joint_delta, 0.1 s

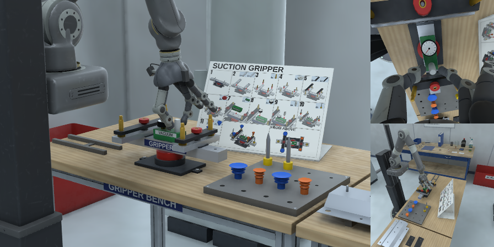R joints 0 27 -7 132 0 18 -1, 476 -50 146, 10 -4 -99, 97 -22 10, 29, tips 0 -28 176, 30 122 160, 0 25 178, -30 120 161. Torso joints 940. Base. Camera -924 -1084 555, 79 57 -24, 58 -81 -1

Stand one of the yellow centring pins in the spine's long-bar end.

R501469493496484539487483t500505499i500502498m500491497r500503497 B500500500
